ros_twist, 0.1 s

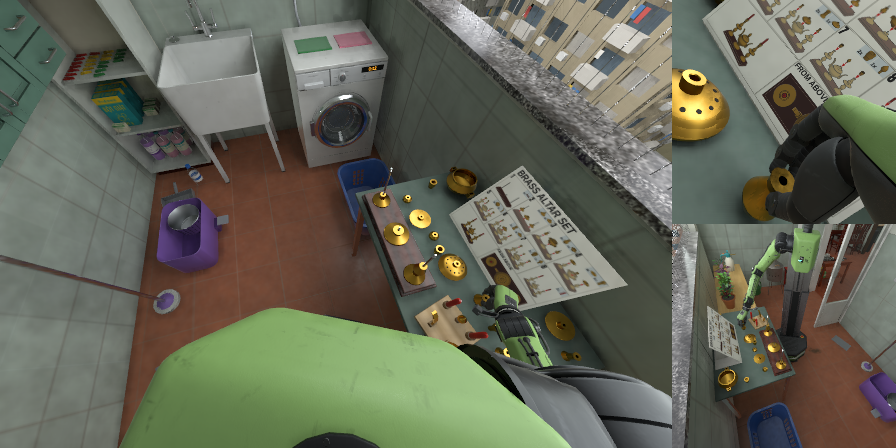R 343 -464 93, 11 -6 -99, 88 -46 12, 13, tips 15 33 124, 24 62 125, 6 60 125, -10 40 61. Base. Camera 114 11 884, 47 9 -88, 18 -98 0

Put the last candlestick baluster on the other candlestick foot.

twist: {linear: {x: 0.000, y: 0.000, z: 0.000}, angular: {x: 0.00, y: 0.00, z: 0.00}}
gripper: {position: 0.000}
thumb: {thumb_x: 0.000, thumb_y: 0.000, thumb_z: 0.000}
index: {index_x: 0.000, index_y: 0.000, index_z: 0.000}
middle: {middle_x: 0.000, middle_y: 0.000, middle_z: 0.000}
ring: {ring_x: 0.000, ring_y: 0.010, ring_z: -0.023}
cmd_vel: {linear: {x: 0.000, y: 0.000}, angular: {z: 0.00}}
